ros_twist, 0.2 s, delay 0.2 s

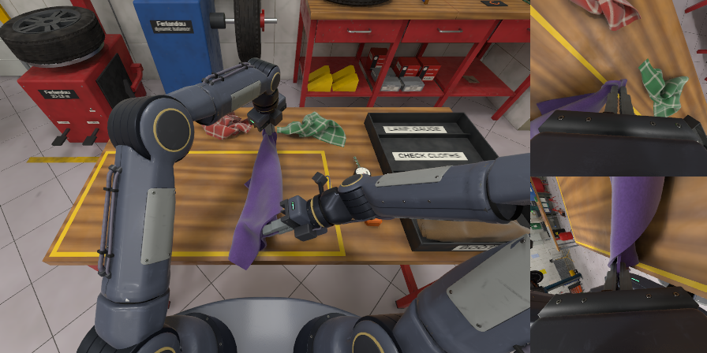R 303 -10 80, 0 76 -64, 0 -64 -76, 3. L 643 -15 90, 26 -11 -96, 68 -69 26, 4. Base. Head 0 52. Camera 48 0 616, 61 0 -79, 0 -100 0

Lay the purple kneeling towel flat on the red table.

right_twist: {linear: {x: 0.003, y: -0.090, z: -0.066}, angular: {x: 0.00, y: 0.00, z: 0.00}}
right_gripper: {position: 0.000}
left_twist: {linear: {x: -0.003, y: -0.090, z: -0.071}, angular: {x: 0.04, y: 0.14, z: 0.00}}
left_gripper: {position: 0.000}
cmd_vel: {linear: {x: 0.000, y: 0.000}, angular: {z: 0.00}}
head: {pan: 0.00, tilt: 0.00}
